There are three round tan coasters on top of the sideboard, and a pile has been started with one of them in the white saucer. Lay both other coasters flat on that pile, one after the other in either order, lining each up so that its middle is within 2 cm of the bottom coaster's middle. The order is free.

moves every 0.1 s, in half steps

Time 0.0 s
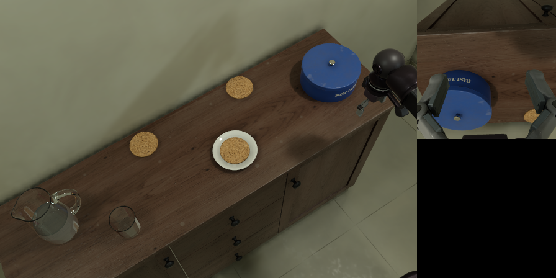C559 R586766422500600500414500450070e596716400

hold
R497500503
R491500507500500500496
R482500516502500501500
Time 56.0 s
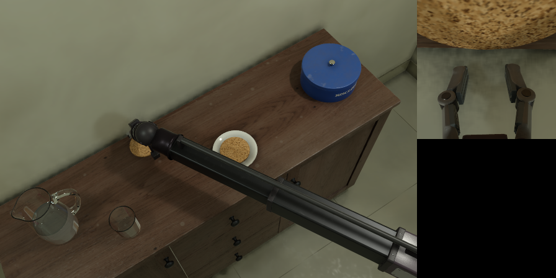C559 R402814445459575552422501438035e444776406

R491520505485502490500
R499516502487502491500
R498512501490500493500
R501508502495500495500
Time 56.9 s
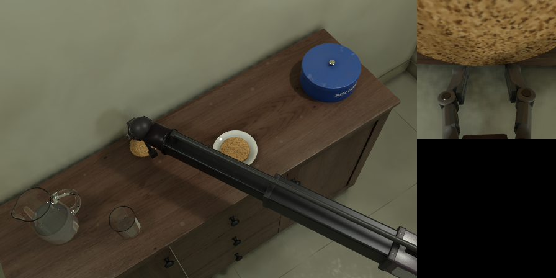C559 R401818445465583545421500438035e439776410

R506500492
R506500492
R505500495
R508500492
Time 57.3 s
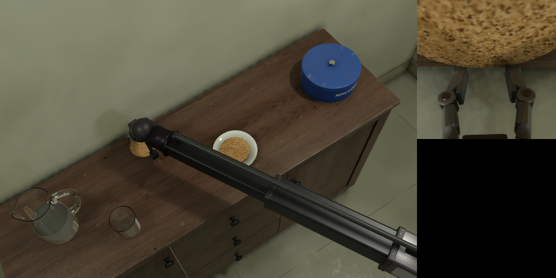C559 R402818444465582545421500438035e440776409

R510500485
R515500479
R518500476
R523500473
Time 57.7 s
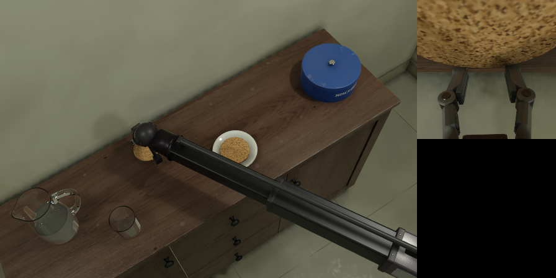C559 R405817440465582545421500438035e444776405

R526500468
R531500462
R536500457
R537500454
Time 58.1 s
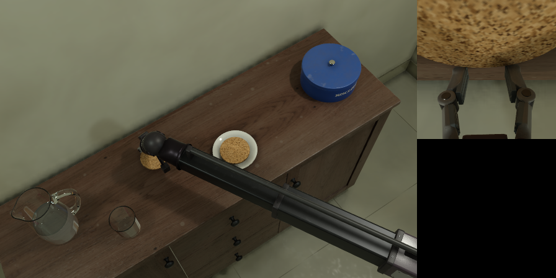C559 R413817430465582545421500438035e450776397

R537500454
R535500455
R535500455
R535500455
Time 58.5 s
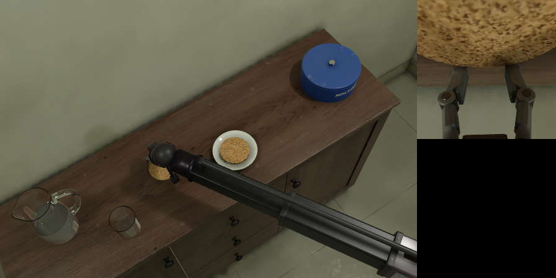C559 R420817421465582545421500438035e459776387

R536502457
R536500457
R537500454
R537500454
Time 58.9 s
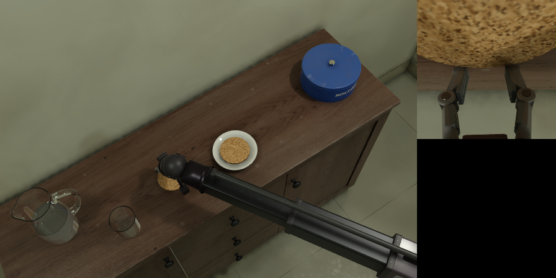C559 R429817410465582545421500438035e467776378

R535500455
R534500457
R536500457
R536500457
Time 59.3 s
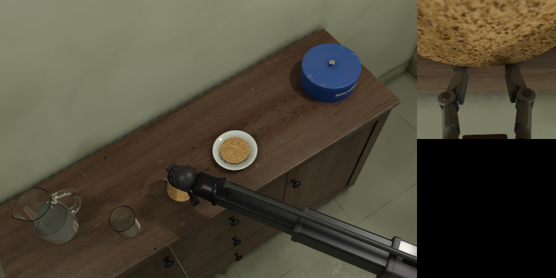C559 R437817400465582545421500438035e475776369

R535500455
R535502455
R535500455
R536500457
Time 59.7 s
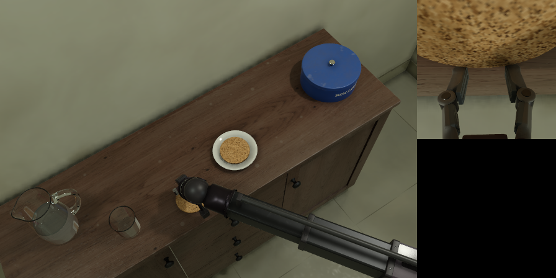C559 R444817390465582545421500438035e483776359

R534500457
R530500460
R527500463
R524500468
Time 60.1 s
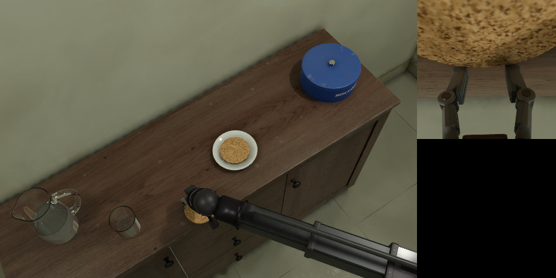C559 R450817383465582545421500438035e490776351

R522500475
R517500481
R512500484
R509500489
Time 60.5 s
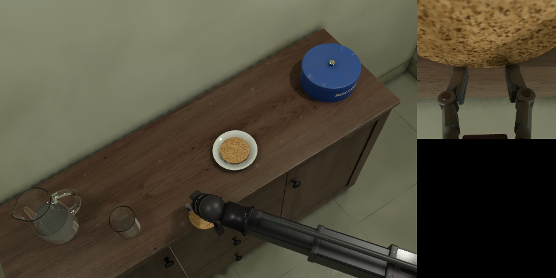C559 R454817378465582545421500438035e494776347

R506500492
hold
hold
hold
R500498500501500502500
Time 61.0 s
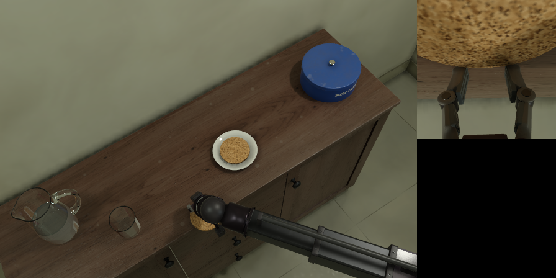C559 R455817377465582545421500438035e495776346

R498494501503500503500
R499490502510498506500
R499484502514496506500
R500482500518490505500
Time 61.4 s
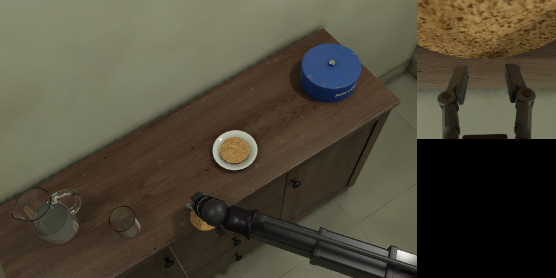C559 R455815377461577550423502437035e496776344

R499480498521486502500
R499478498524484497500
R499478498528482494500
R501478496529480492500
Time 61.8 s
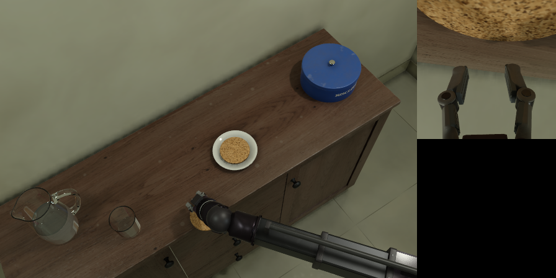C559 R454811377456569557430514430035e499776340

R502478493527480492500
R504478493526482491500
R504478493528484490500
R504476491528486490500
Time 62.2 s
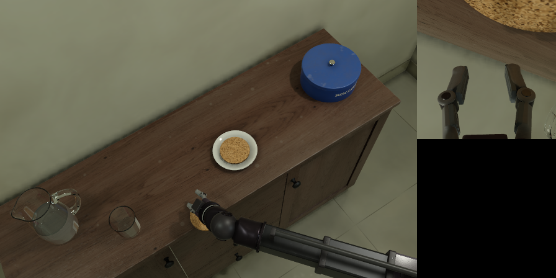C559 R455805375452558565444537426035e502776335

R506476490530486489500
R507476490530486488500
R507476488530486488500
R506476486529488486500
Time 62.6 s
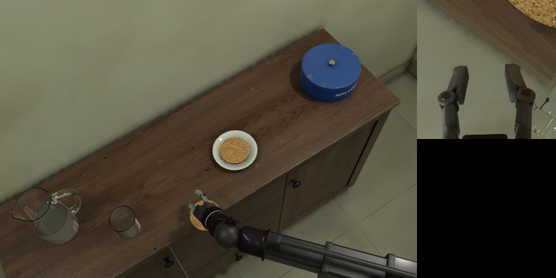C559 R457800373450548572456558431035e505776330

R508476485529490486500
R510476485529490486500
R510476485529490486500
R510476483529492484500
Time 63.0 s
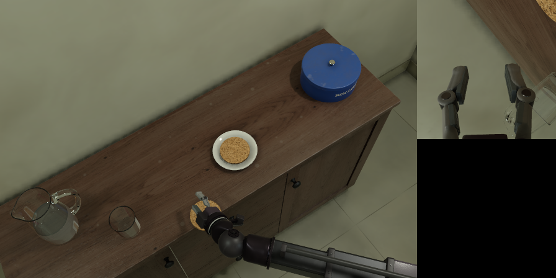C559 R459795370449537578469576443035e507776325

R512474482529492484500
R514474482529492486500
R515472481531494485500
R516472477531496483500
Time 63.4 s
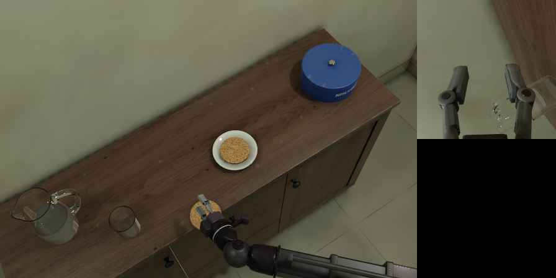C559 R461790366449527581480589458035e510776319

R518472474531496483500
R520470474531496485500
R522468473532498487500
R523468471528500488500
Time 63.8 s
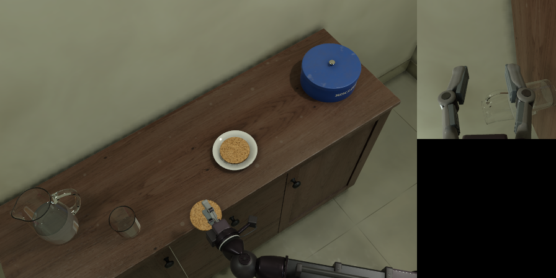C559 R466783360449514585493598479035e515776312

R523470471526500491500
R522474473523500494500
R518478476517500495500
R512484484512500497500
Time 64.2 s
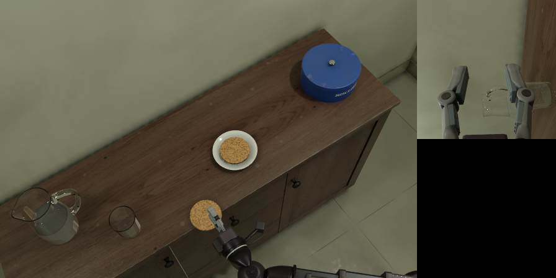C559 R471777353450502586499600497035e519776306

R508490492508500498500
R503494497
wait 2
R500500500500500500500
R500506500e500506500
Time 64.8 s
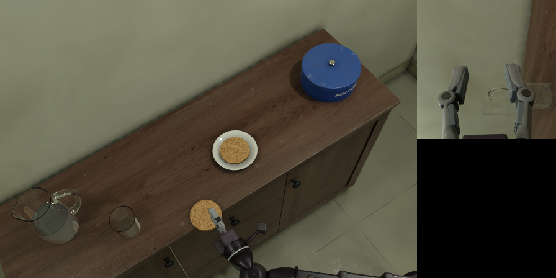C559 R471776353450500586499600500035e520776305

R500516500e500518500
R500530500e500530500
R500540500e500538500
R500550500e501542502
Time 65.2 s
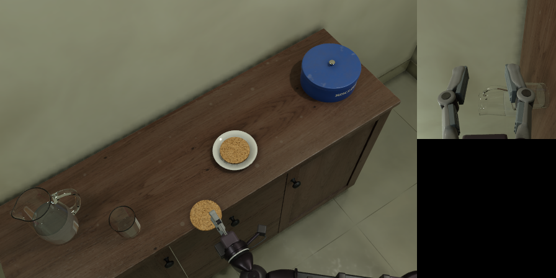C559 R471782353450500586500600500035e520782305

R500556500e501544502
R501554502e501544502
R501550502e501544502
R500550500e500544500
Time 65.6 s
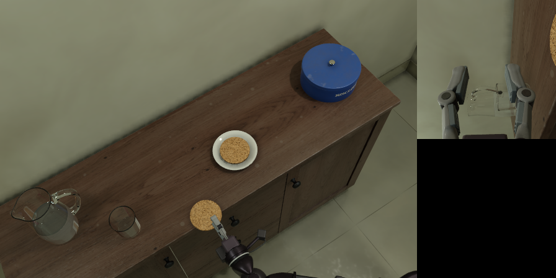C559 R471793353450502586500600498035e520792305

R500548500e500544500
R500550500e500544500
R500550500e500544500
R500548500e500544500
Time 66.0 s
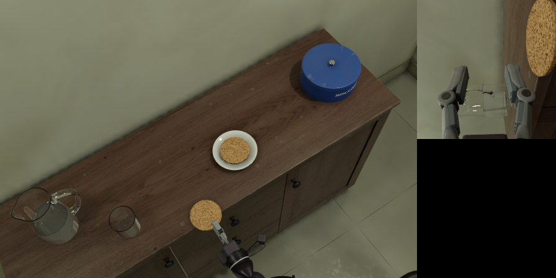C559 R471803353450502586500600498035e520802305

R500548500e500544500
R500550500e500544500
R500550500e500544500
R500548500e500544500
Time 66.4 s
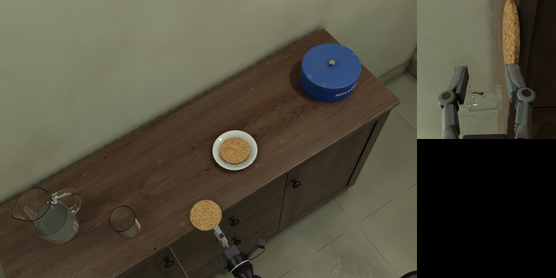C559 R471813353450502586500600498035e521812305

R500542500e500544500
R500530500e500538500
R500516500
hold
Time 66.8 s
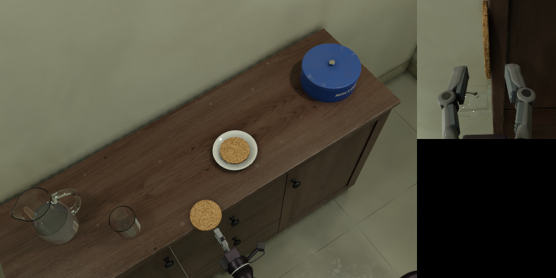C559 R471819353450500586499600500035e520820305

hold
R497498505
R494500508
R491500513
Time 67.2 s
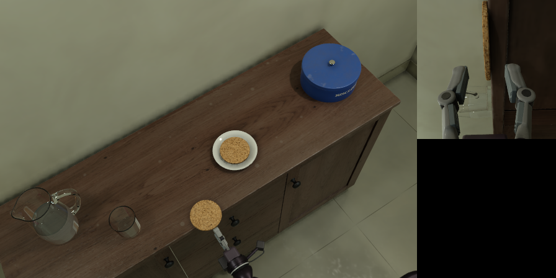C559 R471819353450500586499600500035e520820306

R490500517500500500493
R489500520
R489500520500500500488
R489500520
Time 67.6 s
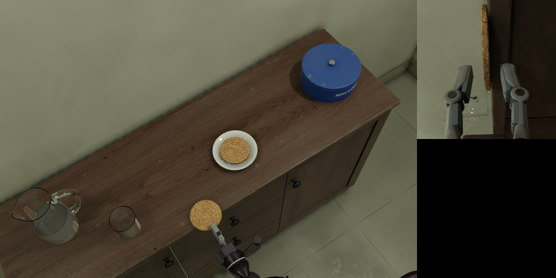C559 R468819358450500586499600500022e517820309

R489500520500500500490
R492500515
R494500510
hold
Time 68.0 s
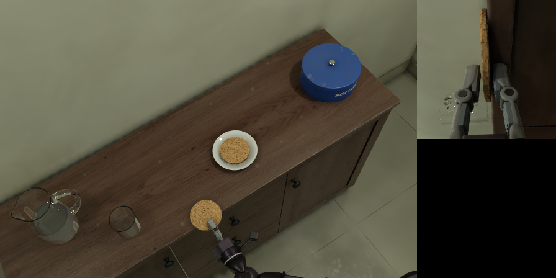C559 R467819361450500586500600500012e515820312

hold
R500500500500500500495
hold
hold
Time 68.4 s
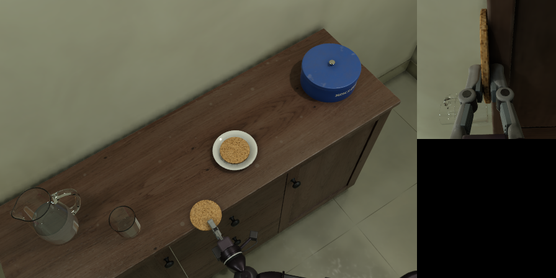C559 R466819361450500586500600500006e515820312

R500500500500500500497
hold
hold
hold
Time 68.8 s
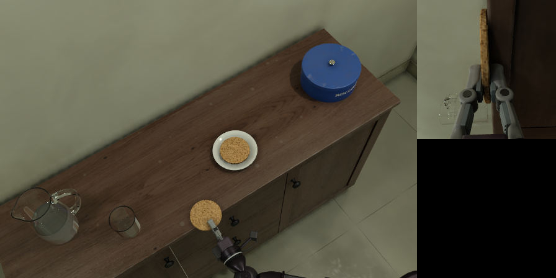C559 R466819361450500586500600500005e515820312

hold
R500498500
R500496500502500501500
R500492500505500503500
R500486500507500504500
R498480501510500506500
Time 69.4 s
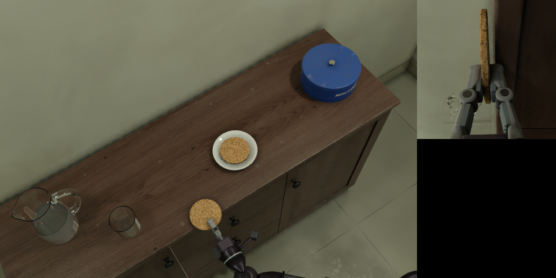C559 R466818361450497586498600502005e515820312

R499478502510498507500
R496480507510500507500
R495482512510500506500
R490488515
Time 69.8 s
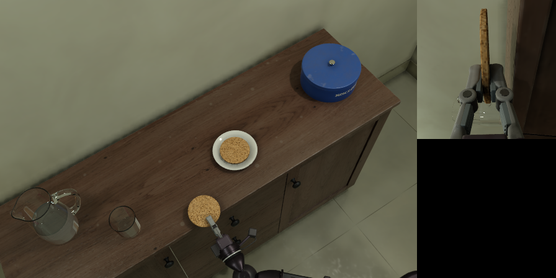C559 R466813362450488586493599510005e514820314

R489494520502500501500
R489496520502500501500
R492496517
R495498512
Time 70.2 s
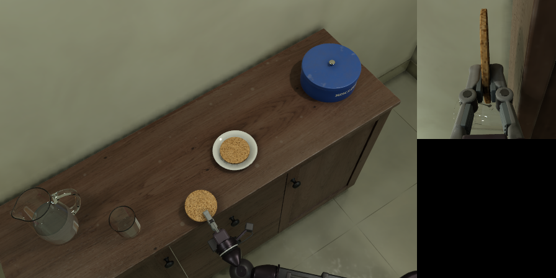C559 R463812366450486585492599512005e512820318

R496500507
hold
hold
hold
R500496500
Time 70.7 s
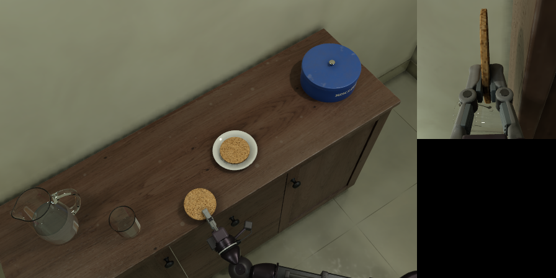C559 R463812367450486585492599512005e512820318

R500488500e500490500
R500476500e500478500
R500466500e500466500
R500456500e498460501
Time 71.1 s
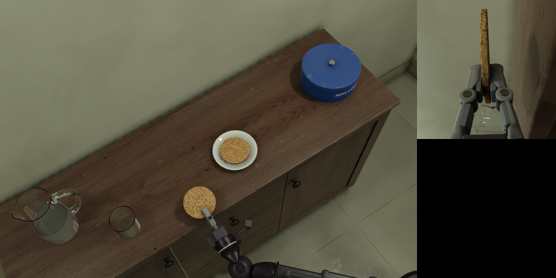C559 R463808367450486585492599512005e512815318

R500446500e498456501
R500444500e498456501
R500446500e498456501
R500450500e498456501
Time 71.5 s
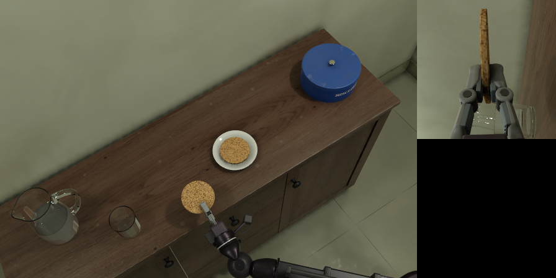C559 R463797367450484585491599514005e511805319

R500448500e498456501
R500450500e498456501
R500452500e500456500
R500450500e500456500
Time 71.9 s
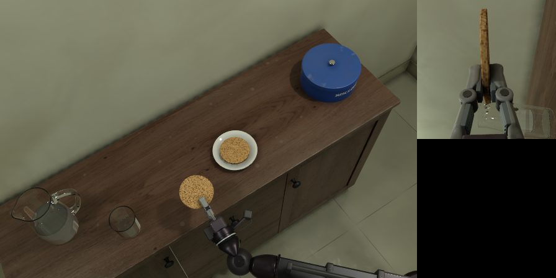C559 R463787367450484585491599513005e511795318

R500448500e498456501
R500450500e498456501
R500450500e498456501
R500450500e500456500
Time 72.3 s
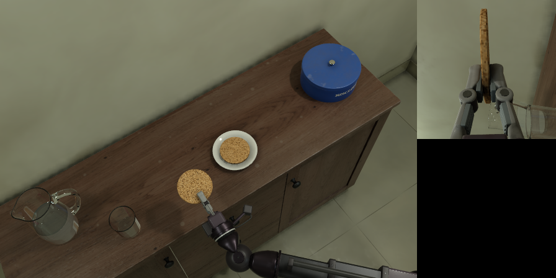C559 R463777367450484585491599514005e511785318

R500452500e500456500
R500458500e500456500
R500468500e500462500
R500480500
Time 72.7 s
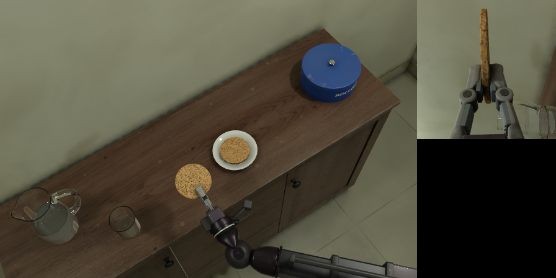C559 R463768367450486585492599512005e512776318

hold
hold
R502504508498500499500
R507510517495500497500
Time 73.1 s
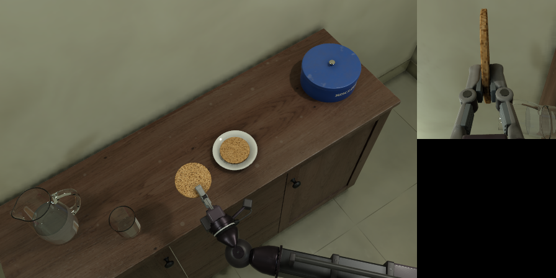C559 R463768368450486585492599511005e512775319

R513518532492500494500
R517524545488500493500
R521530554485500492500
R524534558483500490500
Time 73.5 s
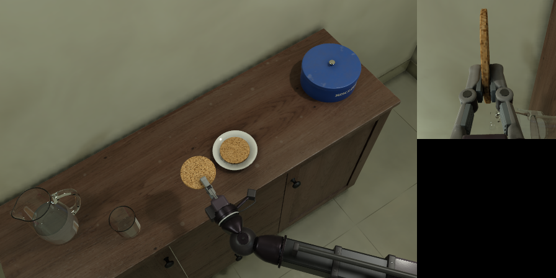C559 R467773377449496586498600503005e515775326

R527536559483500490500
R526536557482500488500
R526536555482500488500
R528536556480502489500
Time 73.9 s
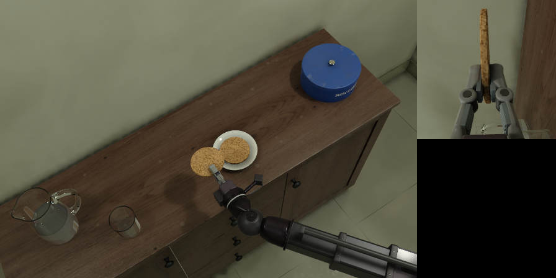C559 R472780389449511586505599490005e520775337

R530536556480500489500
R532536555480500489500
R534536555480500487500
R534538553480500487500
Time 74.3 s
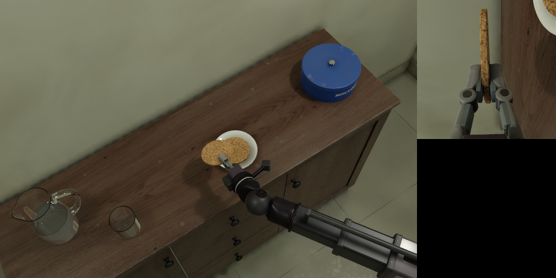C559 R479788402451528583514596476005e525775349

R534538553480500489500
R535538550480502489500
R534534547480502489500
R530528539483500490500
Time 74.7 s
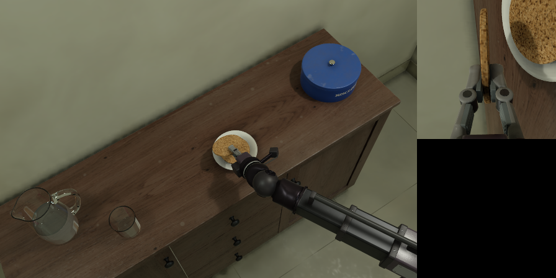C559 R487796413455544578521590462005e530775360

R523520529487500491500
R515514517492500494500
R508506506
R502502501
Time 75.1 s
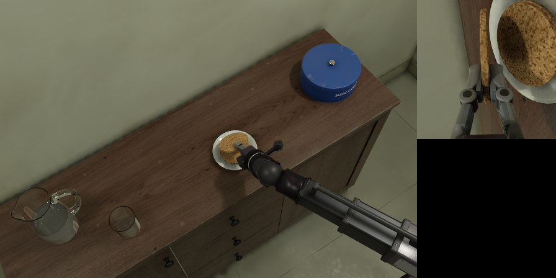C559 R490800417456551574525586456005e532775366

hold
hold
R498504501498500499500
R499508502495500497500
R499508502495500497500
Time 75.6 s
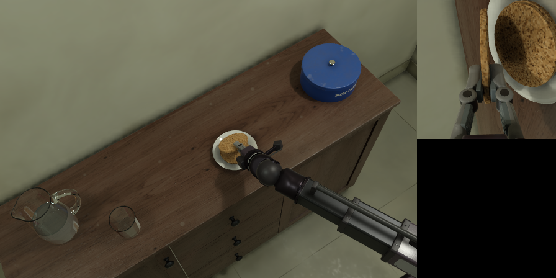C559 R490800417457552574526585455005e532775366

R499508502495500497500
R499508502495500497500
R499506502
R500502500498500499500
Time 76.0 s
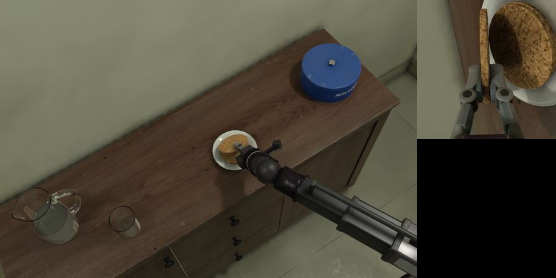C559 R490802418458556572527583452005e531775367

R500502500499500498506
R500500500500500500500
hold
R500500500
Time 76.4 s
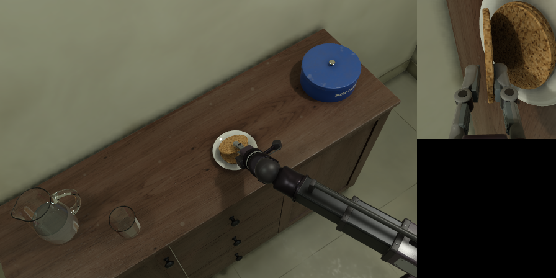C559 R490802418458556571528583451012e531775367

R500500500500500500506
R500502500498500499500
R501506498498500499506
R503508497495500497500
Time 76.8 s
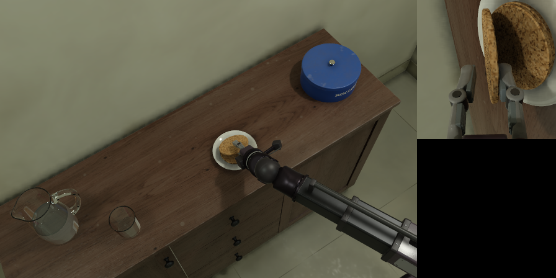C559 R490803417458557571528582450025e531775368

R505510495493500496500
R504512493492500494500
R504512493492500494500
R504512491493500496500
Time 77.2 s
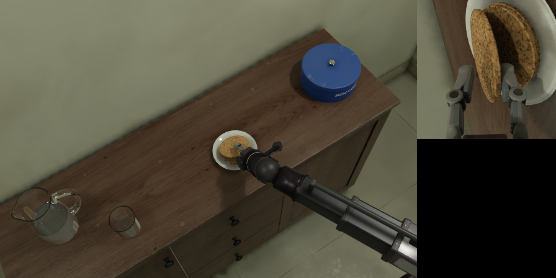C559 R491805416461562567531578446024e530775368

R506512490493500496500
R507508490493500498500
R507506490
R506502490
